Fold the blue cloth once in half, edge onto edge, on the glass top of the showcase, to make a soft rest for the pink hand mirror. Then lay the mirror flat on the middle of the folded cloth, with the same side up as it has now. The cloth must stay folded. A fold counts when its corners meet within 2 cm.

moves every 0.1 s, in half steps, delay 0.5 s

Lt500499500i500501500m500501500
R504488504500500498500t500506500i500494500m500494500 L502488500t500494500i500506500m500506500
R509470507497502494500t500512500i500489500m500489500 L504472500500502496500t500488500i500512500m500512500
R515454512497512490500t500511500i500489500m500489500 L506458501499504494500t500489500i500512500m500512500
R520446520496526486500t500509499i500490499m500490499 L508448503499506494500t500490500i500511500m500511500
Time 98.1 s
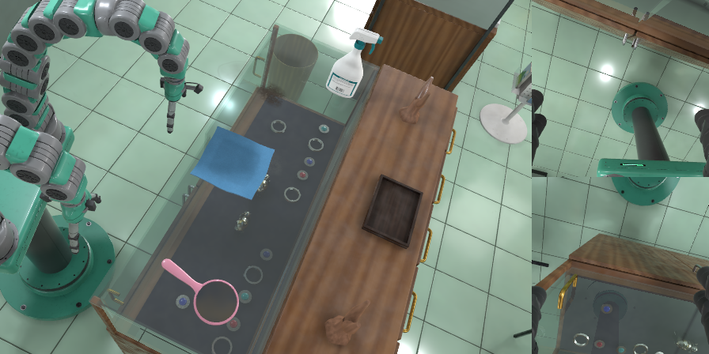C558 R422780372500600500512500599126t500425646i512574647m488574647e361697379 L471780474500600500488500401126t500575645i512426647m488426647e409703482

R527446525498544486500t500507500i500489500m500489500 L512446503499506492500t500493500i500511500m500511500
R531448529500560486500t500506500i500489500m500489500 L514448502499506492500t500495500i500511500m500511500
R538452532504570483500t500506500i500488500m500488500 L514456502501506492500t500495500i500511500m500511500
R540458536506574483500t500506500i500489500m500489500 L519460504501504492500t500494500i500511500m500511500
R544462537508574483500t500507500i500489500m500489500 L521464504499504492500t500492500i500511500m500511500
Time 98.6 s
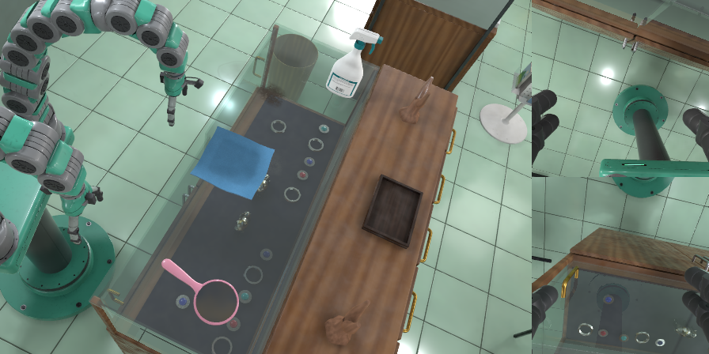C558 R425773374505600498518501598109t500437646i512562647m488562647e360695382 L472773474503600500486500401107t500563646i512439647m488439647e408702482

R549466541510572481500t500508500i500488500m500488500 L523468506499506494500t500491500i500512500m500512500
R551472545512572481500t500509500i500489500m500489500 L525470505499506492500t500491500i500510500m500510500
R555476546514572480500t500509500i500495500m500495500 L525474505499504492500t500491500i500505500m500505500
R558478548516572480500t500509500i500496500m500496500 L523478506499504494500t500491500i500504500m500504500
R558482548518572480500t500509500 L525482505501506494500t500491500
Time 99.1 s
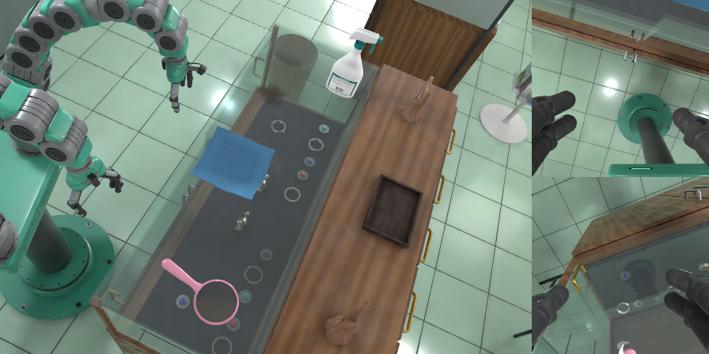C558 R435759383517598494570493571082t500446646i512545647m488545647e360694395 L477760475510599500481502402082t500554646i512455647m488455647e407699482

R560484552518570480500t500501500i500497500m500497500 L527484505501504492500t500499499i500503499m500503499
R562488551520570480500t500506499i500493499m500493499 L527488505499504492500t500494499i500506499m500506499
R562490553522570479500t500504500i500499500m500499500 L529492505499504494500t500499500i500501500m500501500
R562492553524570479500t500507499i500497499m500497499 L529494505499504494500t500493499i500504500m500504500
R564496553526568479500t500501500i500503500m500503500 L529496505499504494500t500498500i500497500m500497500
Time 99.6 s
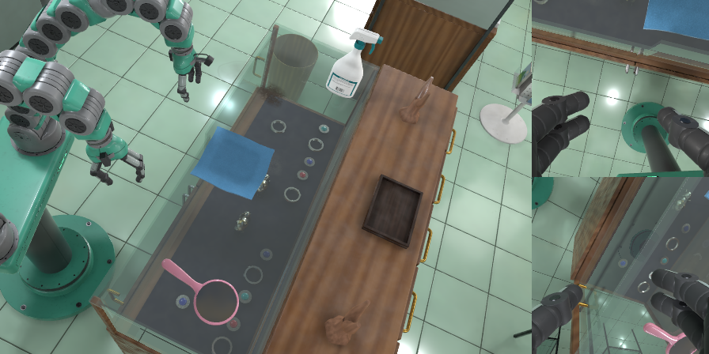C558 R449752395528596490596473511058t500459646i512534647m488534647e367696407 L483753476516599498477502403057t500540646i512466647m488466647e411699483

R564498553528568479500 L529496505499504494500t500499500
R564498555528568479500t500499500 L529500505499504494500i500497500m500497500
R566502553530568479500 L529502505
R562504550530564479500 L527504505500502496500
R555504544528558481500 L525506505502502496500
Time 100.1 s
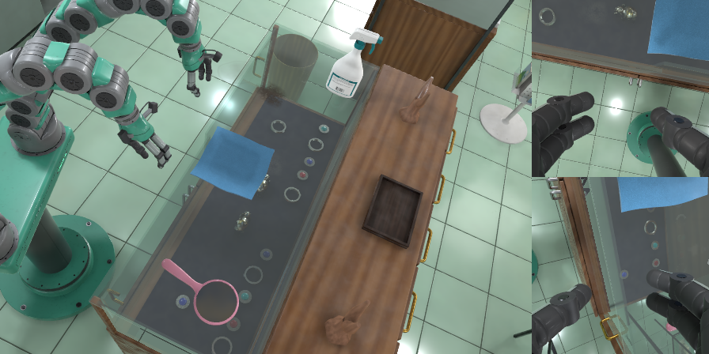C558 R466749410536592486575462446046t500467645i512530646m488530646e379701414 L491750478522597498473504404047t500534645i512470646m488470646e416701484

R549502541526554483500e558524498 L521504506502502496500
R546506537527550485500e553524508 L521504504500502498500
R546508537527548485500e557530510 L519504504500502498500
R546504537523544485500e562538515 L519506504500502498500
R549506539519534488500e564542529 L521508504500502498500
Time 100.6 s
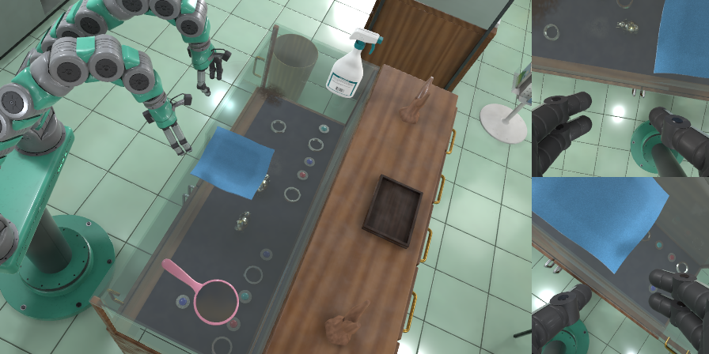C558 R484749425544588484518474405050t500466645i512533646m488533646e399710413 L499750480527596497471505405049t500534645i512467646m488467646e422704485

R547508541513522491500e555540540 L521510504
R542508536e541532546 L519510504500500498500
R531508527e525522544 L514508502
R522506520500502498500e514514533 L510506501
R513504513e506508521 L506504501
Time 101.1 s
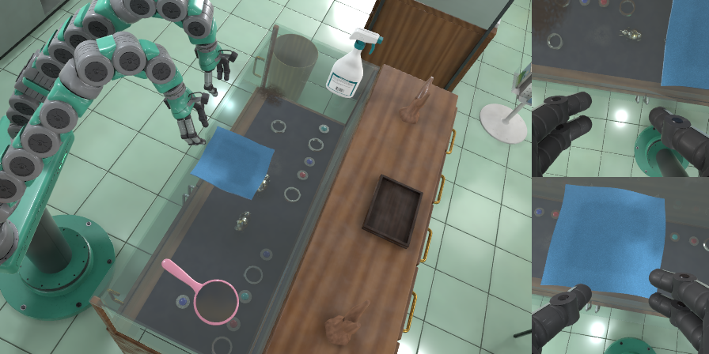C558 R495751435548586484478495403050t500466645i512533646m488533646e412717415 L504752481528596497469506405049t500534645i512467646m488467646e425706485

R509502505
R502500502 L502500500
hold
hold
hold
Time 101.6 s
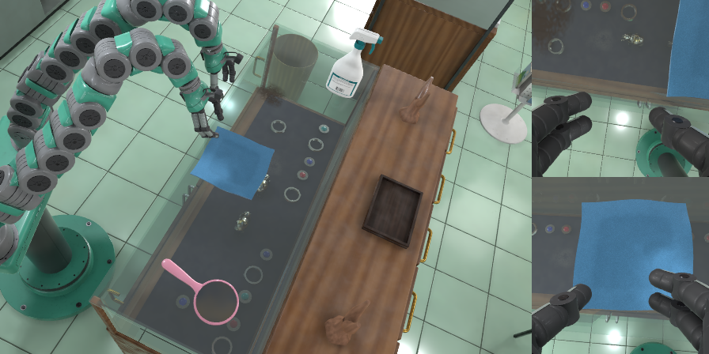C558 R504753442550585485470500404050t500466645i512533646m488533646e423726427 L508754481529596497469506405049t500534645i512467646m488467646e429709486

R500518496498500504500e488484497
R499540490495500511500e482476500
R496562486496500515500e482478504
R496568486496498515500e490490503
R496562486495498511500
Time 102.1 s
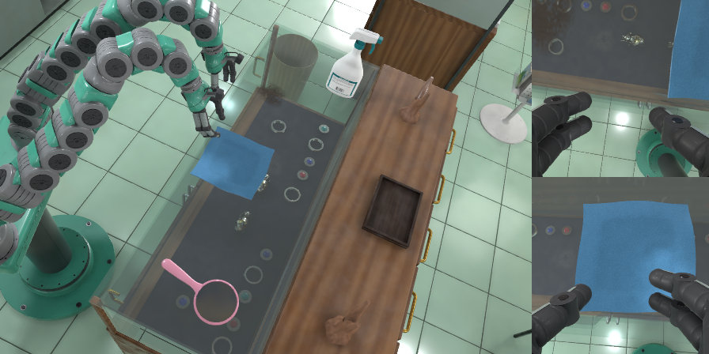C558 R504753443550585485470500404050t500466645i512533646m488533646e423726427 L508754481529596497469506405049t500534645i512467646m488467646e429709485

R497552490497500508500
R497536492
R499522494
R498512496
hold
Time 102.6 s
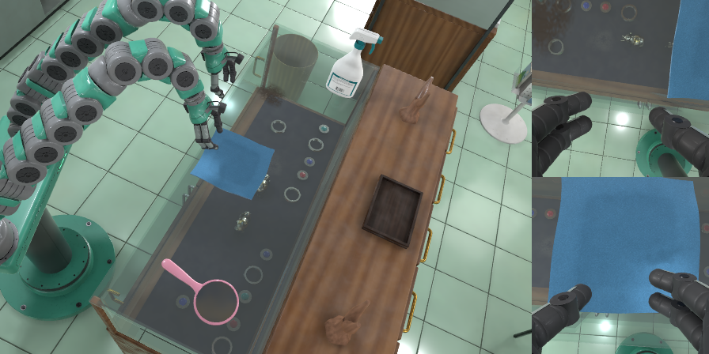C558 R504766440541589482472494404050t500466645i512533646m488533646e421722428 L508754481529596496469506405049t500534645i512467646m488467646e429709485

hold
hold
hold
R502502500
R502504500498500500500
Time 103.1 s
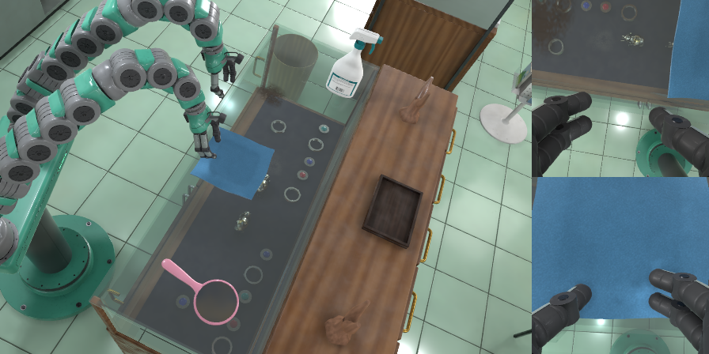C558 R503774438539590481471492405050t500466645i512533646m488533646e419722427 L508754481529596496469506405049t500534645i512467646m488467646e429709486

R500504500
R500506502
R500508500
R500508500500500502500
R500508500
R500510500
R500510500
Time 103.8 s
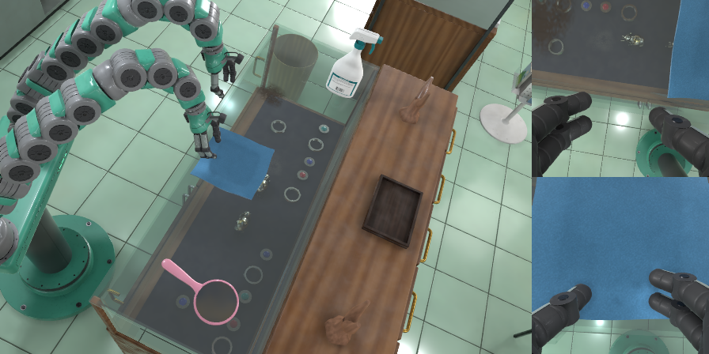C558 R503774438539590480471491405050t500466645i512533646m488533646e419722427 L508754481529596497469506405049t500534645i512467646m488467646e429709485

R500510500
R500510500
R500510500
R500512500
R500500500
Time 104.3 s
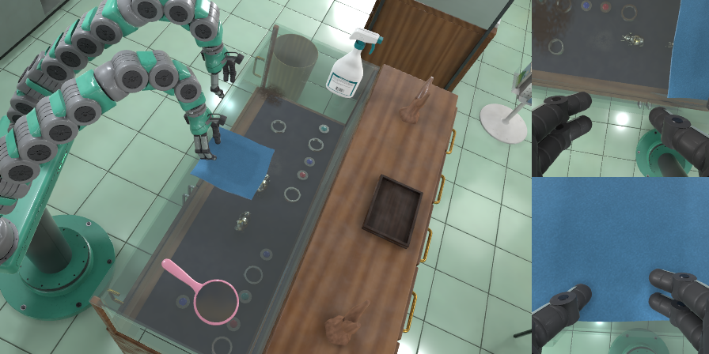C558 R503776438538590480472491405050t500466645i512533646m488533646e420723427 L508754481529596497469506405049t500534645i512467646m488467646e429709485

Rt500499501
hold
hold
hold
hold
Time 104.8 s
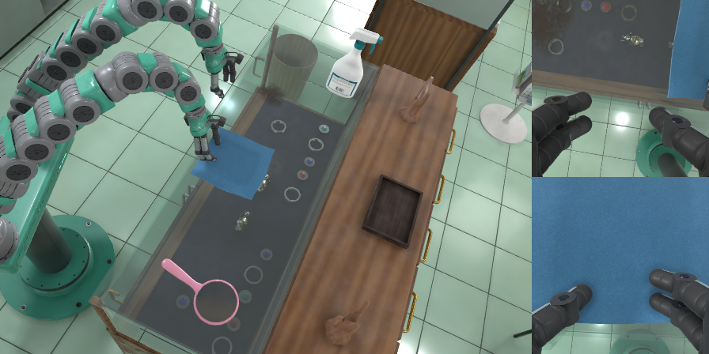C558 R503778438538590480472491405049t500467645i512533646m488533646e419723427 L508754481529596496469506405049t500534645i512467646m488467646e429709485

hold
R500506498t500499500
R500506498500502500500
R500506500t500498500
R502506500500500500500
hold
Rt500499500
R500506500498500500500t500505500i500496500m500496500
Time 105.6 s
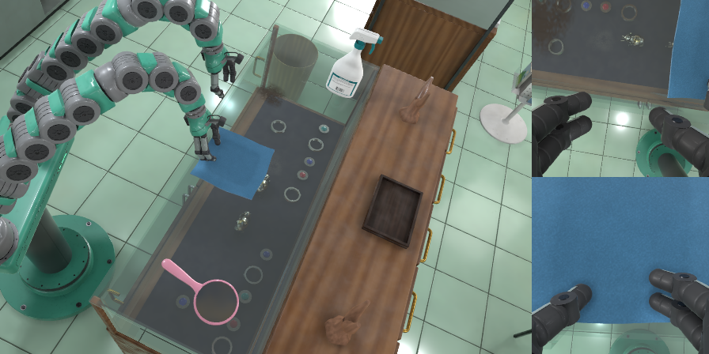C558 R503778438538590480471491405050t500466645i512533646m488533646e419723427 L508754481529596496469506405049t500534645i512467646m488467646e429709485

R500506500496500500500t500511498i500492499m500492499
Rt500516497i500488498m500488498
R502506500496500502500t500515497i500488498m500488498
R502504500496500502500t500511497i500490498m500489498
R500504500496500502500t500508498i500491498m500490498
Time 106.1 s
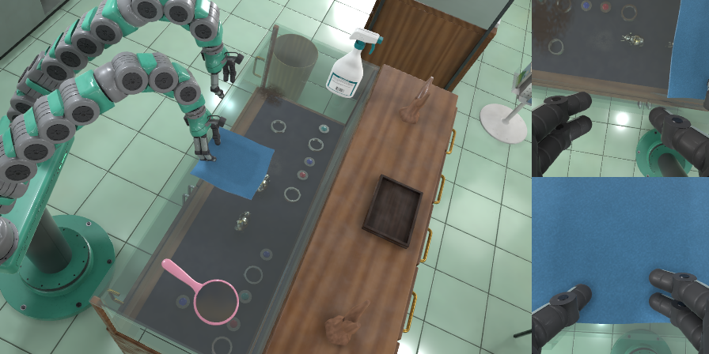C558 R503778438539590481471492405050t500466645i512533646m488533646e419722427 L508754481529596497469506405049t500534645i512467646m488467646e429709485

R500504502496500500500t500507499i500493499m500491499
R500504502494500501500t500506499i500494499m500493499
R500504502494500503500t500505500i500495500m500494500
R500504502496500502500t500504500i500495500m500495500
Rt500504500i500495500m500495500
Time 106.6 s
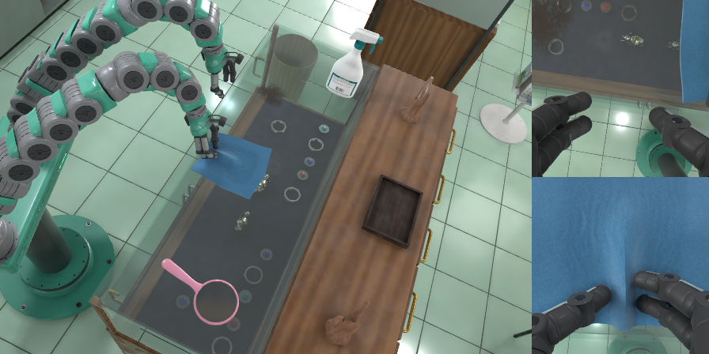C558 R503778438538590478471489405017t500485641i512518644m488520644e420724428 L508754481529596497469506405049t500534645i512467646m488467646e429709485

R500504502498500500500t500505499i500495499m500494500
R500506502t500506498i500494498m500494499
Rm500494499
Rt500507498m500493499
Ri500494499
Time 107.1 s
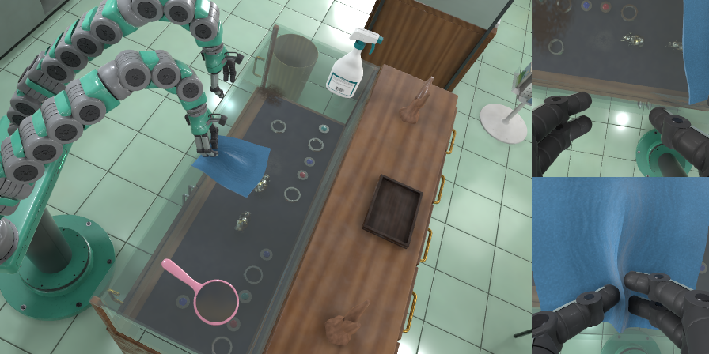C558 R503779438536590474471485405003t500491641i512511644m488512643e421726430 L508754481529596497469506405049t500534645i512467646m488467646e429709485

R502506502i500493498
Rt500507497m500492498
Rt500508497i500492498
Ri500492497
R500504502504500500500 L501502494
R496502502512500497500t500509496i500492497m500491498 L505504475500504496500
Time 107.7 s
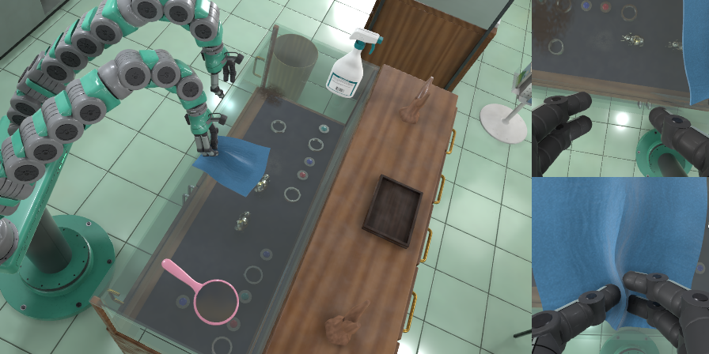C558 R503778438536589474471484406001t500492642i512510644m488510644e421726431 L508754481529596497469506405049t500534645i512467646m488467646e429709485

R492498501519500494500i500491497m500491497 L509506455499506492500
R486496502527500491500 L511508434497508490500
R484496500533500490500 L513512420497510490500
R484496500533498490500m500491497 L518512407499510488500
R484494502533498488500t500510495 L519512403499508490500
R484492502535500488500 L517514402497508492500
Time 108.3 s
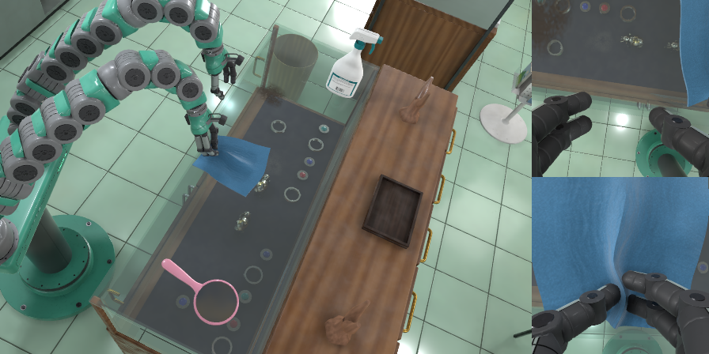C558 R503778438537590477471487405001t500492643i512509645m488510645e420724429 L509754479530595496468506405049t500534645i512467646m488467646e429709484

R484494502535500488500t500511495i500492497 L518514405497506492500
R484496502533500490500 L517514414497504494500
R484496500533500490500i500492497 L514512428
R486494502533500488500 L512508442500502498500
R484496502531500491500 L507502455
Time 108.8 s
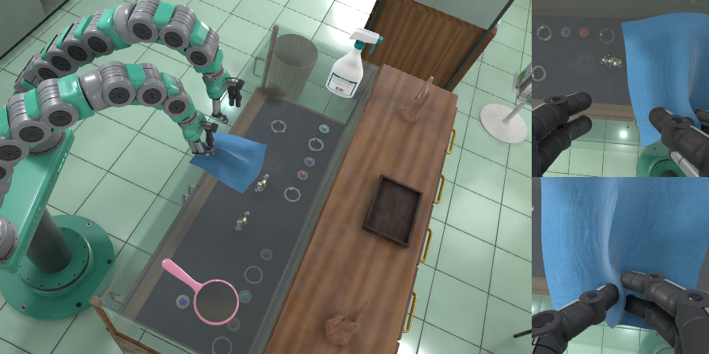C558 R499776439546589505472519406000t500491644i512508645m488508645e407712413 L514757455538592492461508408049t500534645i512467646m488467646e428710471

R486500502525500493500i500492497m500492497 L505504469
R492498501519500494500 L504506481
R496496500t500512494 L503502492
hold
hold
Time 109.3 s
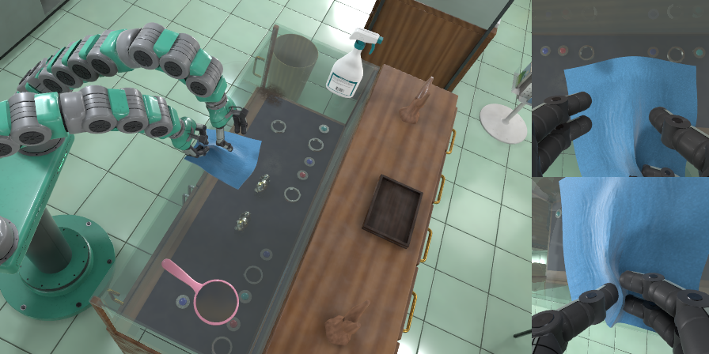C558 R496775440553580528474547415000t500491644i512507645m488508645e400709399 L518760436541591490458509409049t500534645i512467646m488467646e432715462

hold
L502502500
L512514501
L526530501498500498500
L536544502
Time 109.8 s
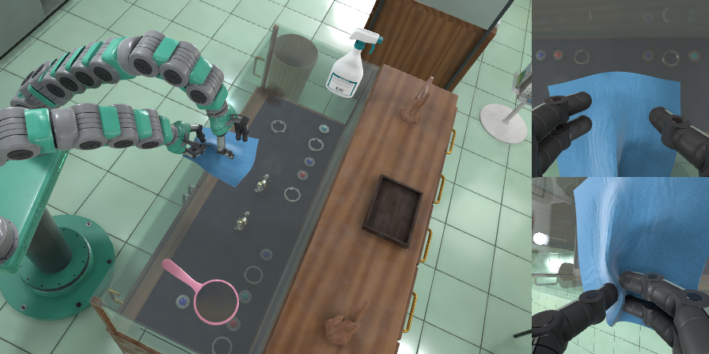C558 R494775441556573539476559423000t500491644i512507645m488508645e397710391 L519761432541591490458509410049t500534645i512467646m488467646e434717459

L540552502
L536550500
L528540499
L518530500
L510522501
hold
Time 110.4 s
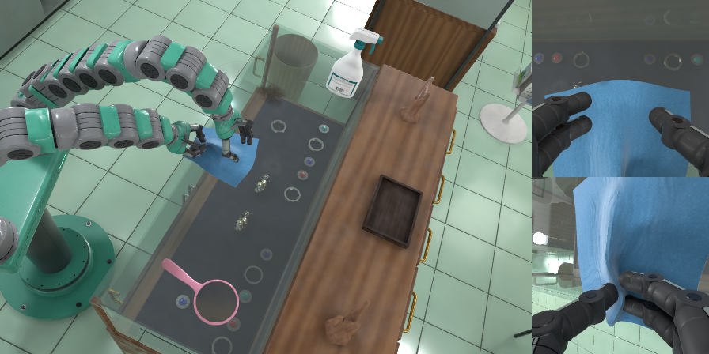C558 R494775441556573539476559423000t500491644i512507645m488508645e397710391 L524766432542590489458508410049t500534645i512467646m488467646e437720459

L502502500
hold
hold
hold
L498508500500498500500
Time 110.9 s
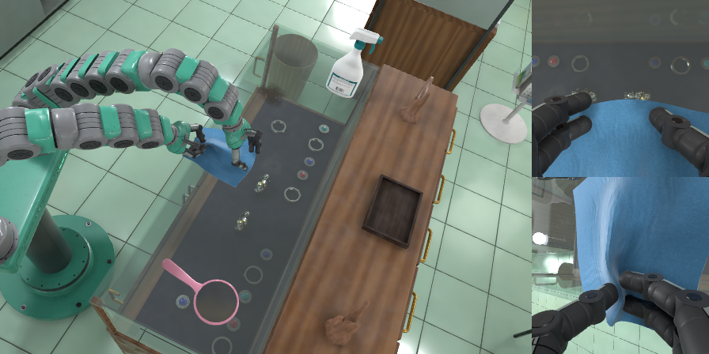C558 R494775441556573539476559423000t500491644i512507645m488508645e397710391 L531776432542590489458508410049t500534645i512467646m488467646e443725459

L498516500
L500514500
L500512500
L500510500
L500508500
L500506500m500500501
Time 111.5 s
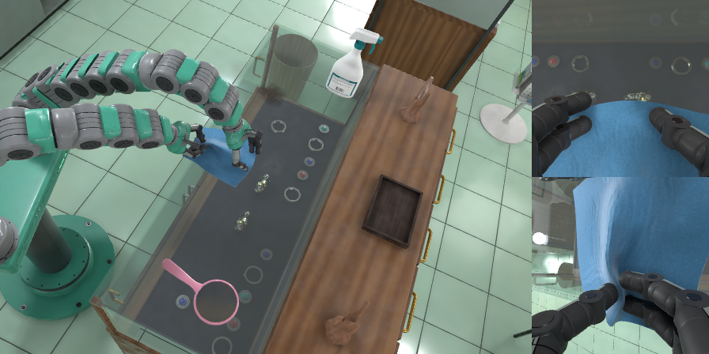C558 R494775441556573539476559423000t500491644i512507645m488508645e397710391 L531778432542590489459508409049t500534645i512467646m488467646e442725459

L500508500502500500500t500498501i500502501m500502501
Lt500497500i500502500m500502500
L500508500502500500500t500491498i500507499m500507499
L500508500504500500500t500485496i500512497m500512497
L500506500t500485497i500512498m500513498
L500506500504500500500t500488497i500510498m500512498
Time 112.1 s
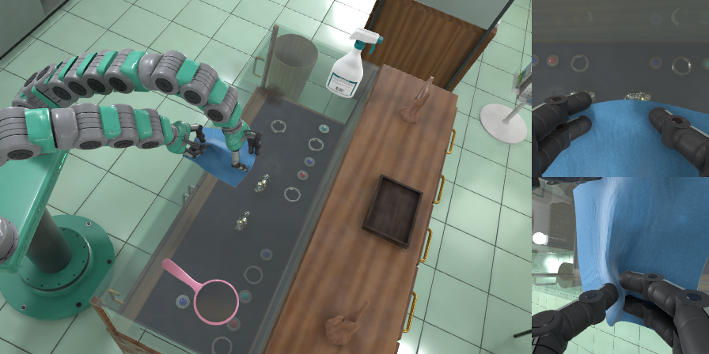C558 R494775441556573539476559423000t500491644i512507645m488508645e397710391 L531778432542590489459508409049t500533645i512467646m488467646e442725459

Lt500492499i500508499m500509499
L498506500504498498500t500493499i500507499m500509499
L498506500504498498500t500494499i500506499
L498506500504500500500t500495499i500506499m500507500
L500508500504500500500t500495499i500505499m500506500
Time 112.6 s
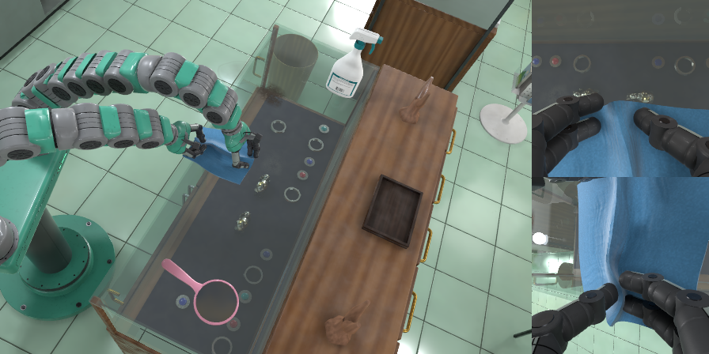C558 R494775441556573539476559423000t500491644i512507645m488508645e397710391 L531778432543590491459511409023t500518642i512479645m488477644e441725458

Li500505499
L498506498502500500500t500495499i500505499m500506499
Lt500494498i500506499m500507499
L500508500t500494498
L500508500t500494498i500506498m500508499
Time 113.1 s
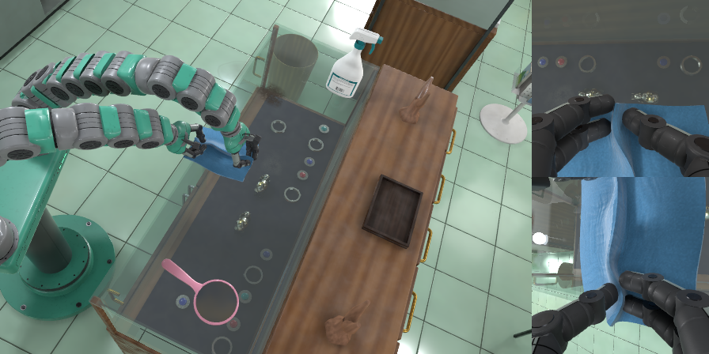C558 R494775441556573539476559423000t500491644i512507645m488508645e397710391 L531778432545589495460515410006t500510641i512487643m488486643e440725456

Li500507498
Lt500493498
Lm500508498
Lt500492497
Li500508497m500509498
L500508500
R500496500498498500500 L500502500494500503500
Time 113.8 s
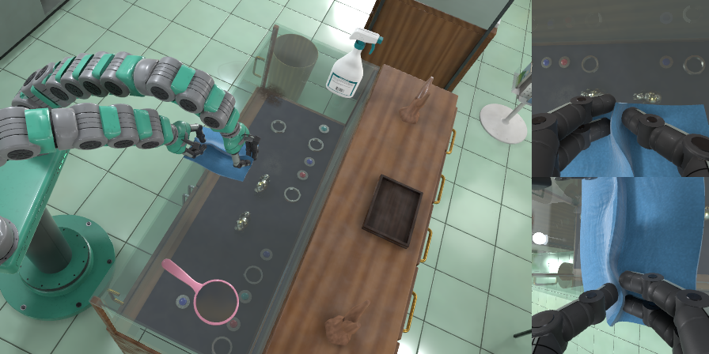C558 R494775441556573539476559423000t500491644i512507645m488508645e397710391 L531778432545589496460517410005t500510643i512488645m488487645e440725455

R500488500494498499500 L500494500488500503500
R500480498490498499500 L500482500480498504500i500508497
R502472496486498500500 L500468498474496505500t500491496i500508497m500508497
R503468494482498498500 L502462498472496505500
R501464492478498498500 L503458494470496505500
R503464488476498499500 L503458488468496506500
R502468484472496501500 L502464484468498506500
R504466477470496499500 L504466477470498505500
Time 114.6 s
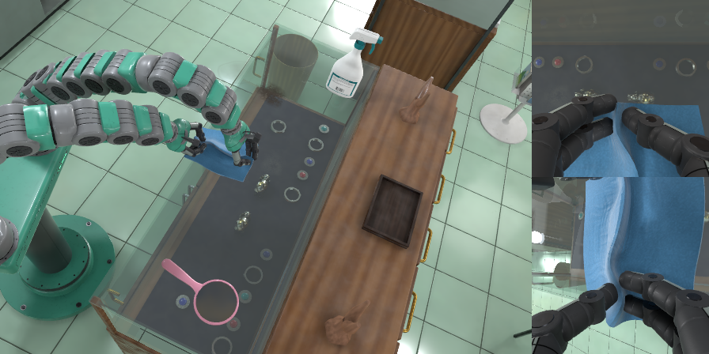C558 R493772440556575536478556420000t500491644i512507645m488508645e396709393 L531776432544589490460509409004t500510643i512489645m488489645e441724458

R503472473470498499500 L505466473470498505500
R506474465470498501500 L504472465472500503500
R506476461468498502500 L504472461474500503500
R507480451468498502500 L505476451476500503500
R508480447470498499500 L506482445478498500500
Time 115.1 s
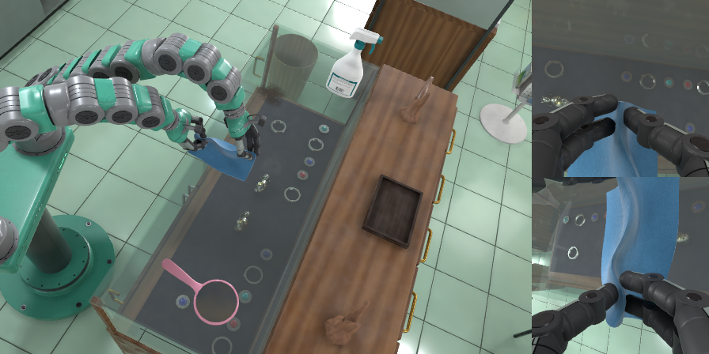C558 R494763437556580522480538410000t500491644i512507645m488508645e395705402 L531766429541585467463482409004t500510643i512490645m488489645e444724467

R508488443478500498500 L506488443484500500500i500507498
R504492449486500498500 L502492449490500497500
R504496463492500499500 L504498461494500497500
R503498475496500498500 L501496474
R501500488 L503498488
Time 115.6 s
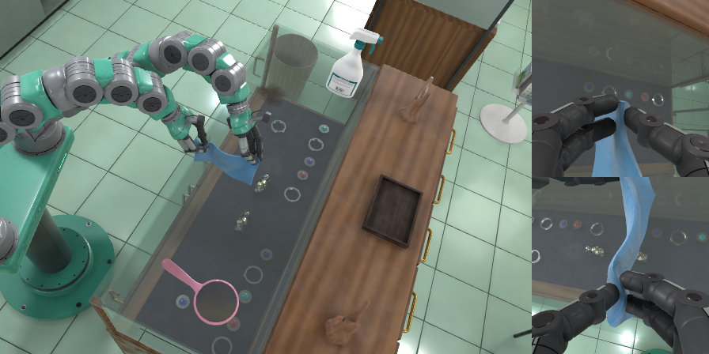C558 R496756427556583500483511402000t500491644i512508645m488508645e396704409 L532758419538576448465459415004t500511643i512490644m488489645e449730468

R500500496
hold
hold
hold
hold
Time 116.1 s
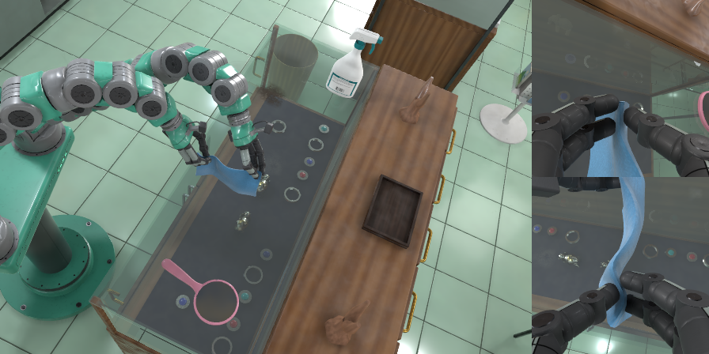C558 R497754415557582490483499401000t500491644i512508645m488508645e396704407 L534756407539571441465453419004t500511644i512491645m488489645e451733463

hold
hold
hold
hold
hold
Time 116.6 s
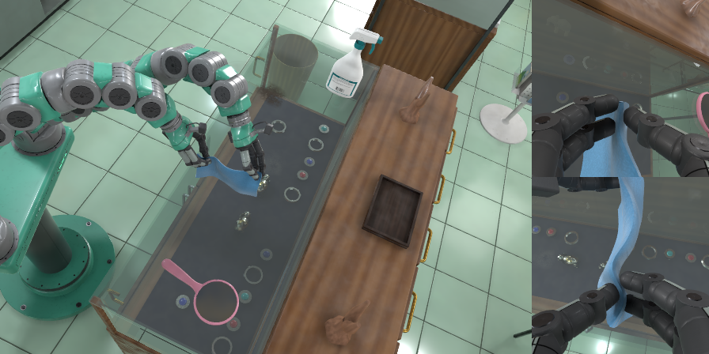C558 R497754414557581489483499401000t500491644i512508645m488508645e396704407 L534756406540571441465452419004t500511644i512491645m488489645e451733463

hold
hold
hold
hold
hold
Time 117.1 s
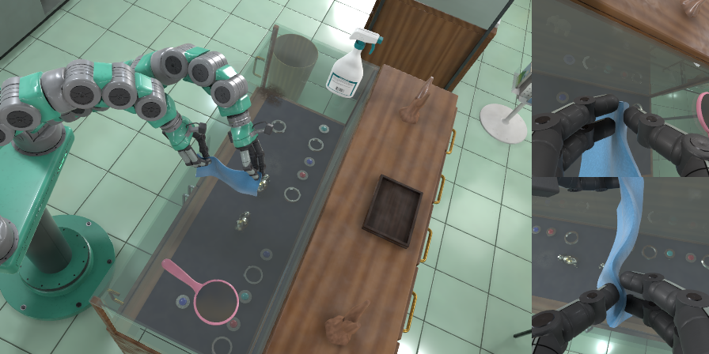C558 R497754414557581489483499401000t500491644i512508645m488508645e396704407 L534756406540570441465453419004t500511644i512491645m488489645e451733463

hold
R501512506496500504500 L503512506496500504500
R504526516495502509500 L506524515495500509500
R507536529493502511500 L511532531493500513500e529530527
R511538543491502511500 L515534541491502513500e531526545
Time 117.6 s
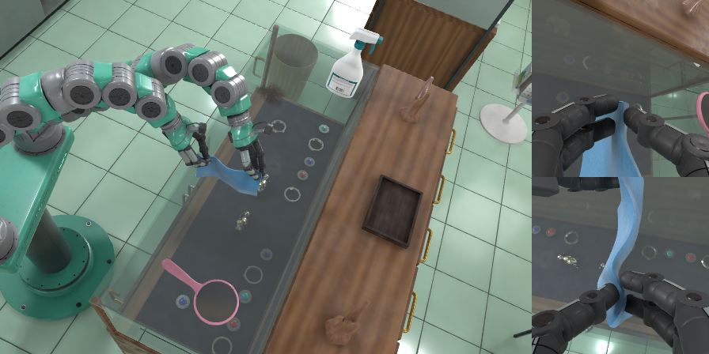C558 R497755414557581489483499401000t500491644i512508645m488508645e396704407 L534756406540570441465453419004t500511644i512491645m488489645e451733463

R514538553491500509500 L518540552491502511500e524518554
R517534559492500505500 L519536558491502507500
R517532561494502503500 L519532558492502503500
R517534561494502501500 L519532562494500503500
R515534561496500498500 L517534559494500501500
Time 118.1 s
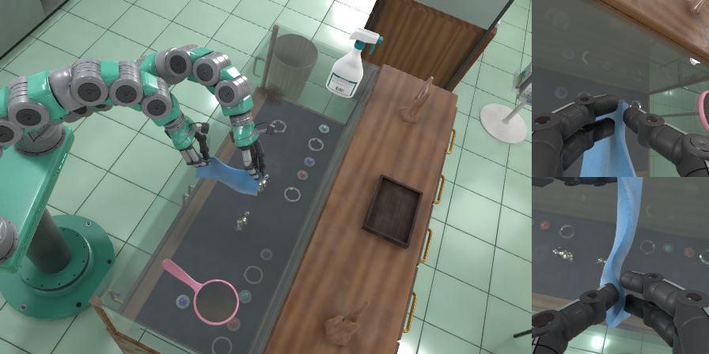C558 R498759418553584486482495402000t500491644i512508645m488508645e400706411 L535759409536570439467448421004t500511644i512491645m488489645e454736466

R515532559498500498500 L517534561
R516530555498500498500 L514528555498502498500
R515524549 L513520547
R512512535 L510512537
R507508525 L507504525
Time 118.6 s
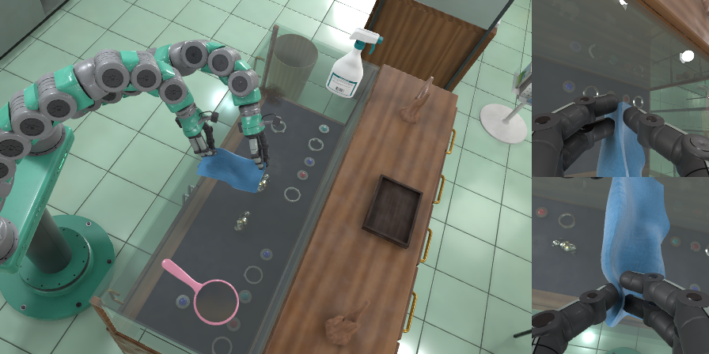C558 R502769433549585479481487403000t500491644i512508645m488508645e409716425 L539769424531568433470441426004t500511644i512491645m488489644e458740479

R504504514 L503500512
hold
hold
hold
L500500502
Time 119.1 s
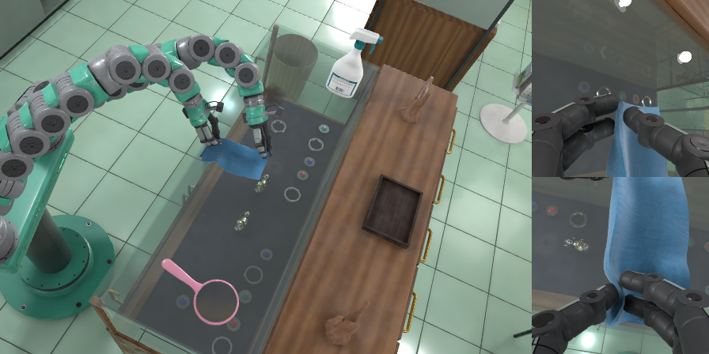C558 R505775446550584478481485403000t500491644i512508645m488508645e414724434 L543775438531566431469439427004t500511644i512491645m488489644e460744488

R500500504502498498500t500508496i500495497m500495497 L500500504498498500500t500492496i500504498m500505498
R501498506t500497500i500505500m500505500 L503500506t500502500i500495501m500496501
R501498508t500485501i500515501m500515501 L503498508t500513502i500486502m500487502
R503500510t500482502i500517501m500517502 L503498510t500516502i500484502m500485502
R503500510t500485501i500514501m500515501 L501496510
R503500510m500507501 L501496512
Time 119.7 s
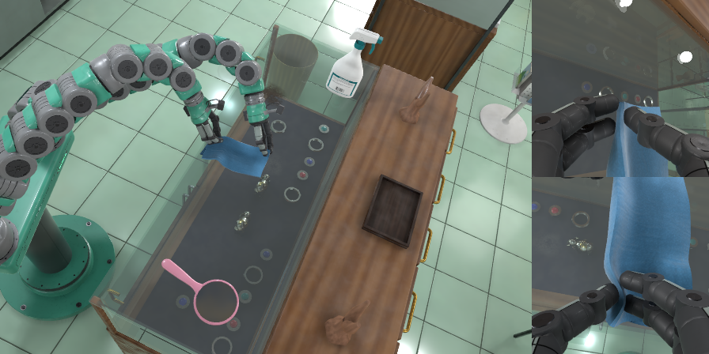C558 R505776448550584478481485403000t500491644i512508645m488508645e415725435 L543775440531566431469439427004t500511644i512491645m488489644e460745489

R503500512i500503500 L504496514m500496500
R504498514 L506496513m500496501e511510513
R506496515 L506494515m500496501e512508517
R506494519502500500500e515510512 L506496519m500499500e512508521
R507492523e520516516 L507498523e513508527
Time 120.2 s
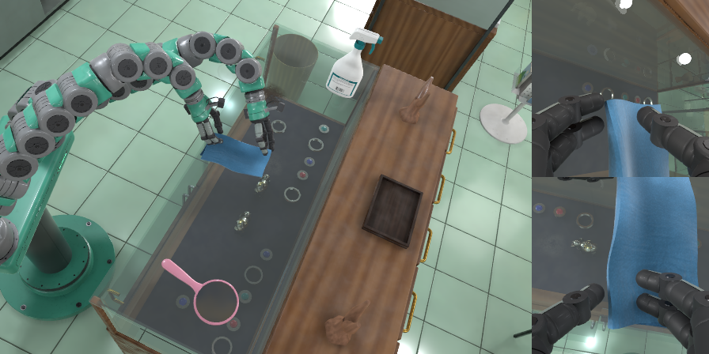C558 R506775451551584479482486403034t500474645i512525646m488525646e416726436 L544775442532565431469438427033t500526646i512475647m488477646e461746491

R507494525500500502500e524526519 L507502525m500501500e513508531
R506494517 L504502516e510508521
Le505504510
hold
L500500500500500500500
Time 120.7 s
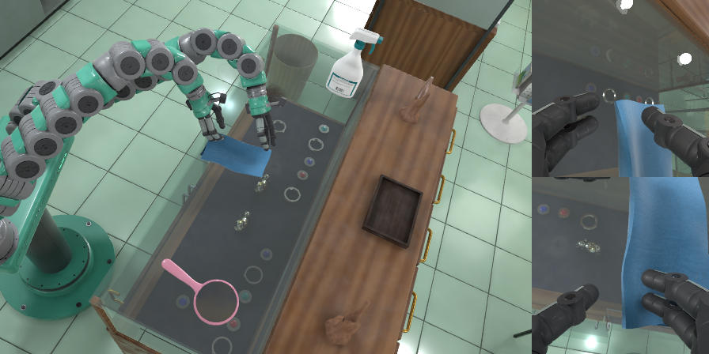C558 R507774455551584479482487403037t500472645i512526646m488526647e419729439 L545773446532565431469439427037t500527646i512474647m488473647e463748496

R500498500t500497500i500503500m500503499 L500498500t500499500m500501500
R494488497t500491500i500509500m500509499 L496486504e506500513
R487478491t500486500i500514500m500514500 L495474509e509506529
R479466478500500498500t500483500i500517500m500517500 L482460518500500500500e506504538
R476458460500502496500t500482500i500518500m500518500 L469456526500500502500e484474534
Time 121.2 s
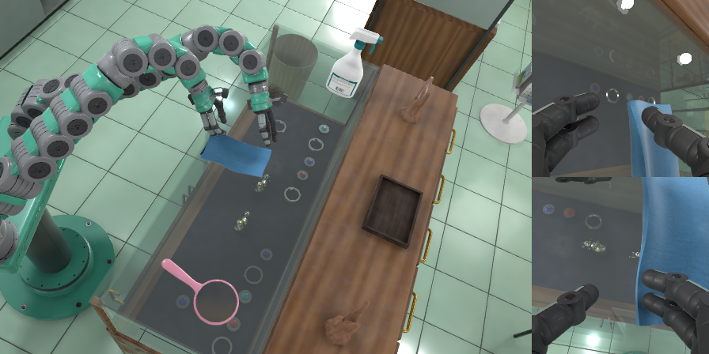C558 R508773458550584479482487403037t500472645i512526646m488526647e422732440 L546774449531565431469438427036t500527646i512474647m488474647e465749498

R474458445t500482500i500519500m500519500 L459452533500500504500e458436525
R479468436502502496500t500482500i500519500m500519500 L452458536500500504500e441418515
R482472430502502496500t500484501i500519500m500519500 L446464538500500504500
R485476419500502496500t500485501i500517500m500514501 L434468543500500504500
R490476409499502494500t500490500i500512499m500512499 L425472551503500506500
